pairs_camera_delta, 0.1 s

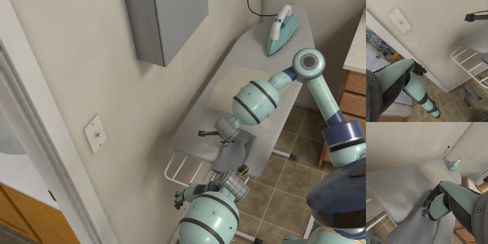R 156 74 1486, 8 67 74, 18 -74 65, 6, tips 15 36 124, 21 57 126, 4 57 125, -13 57 122. L 51 247 1175, 8 67 74, 89 29 -36, 96, tips 15 12 123, 21 -106 124, 4 -106 125, -13 -107 122. Camera 2097, -8 -67 -74

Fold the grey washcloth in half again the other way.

R: position x=-2 y=-33 z=+29 rotation rx=+0.7 ry=+6.0 rz=+6.5 grip=-1 thumb thumb_x=+0 thumb_y=+0 thumb_z=+0 index index_x=+0 index_y=+0 index_z=+0 ring ring_x=+0 ring_y=+0 ring_z=+0 | L: position x=+0 y=+0 z=+0
